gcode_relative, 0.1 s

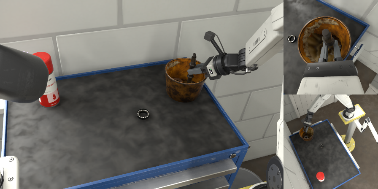R 602 -24 90, 62 55 -56, 66 -75 0, 14. Camera -85 383 679, 70 -24 -67, -29 -96 3

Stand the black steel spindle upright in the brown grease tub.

G91 G1 X0.1 Y0.0 Z-1.3 A0.0 B0.0 C0.0 S0.0
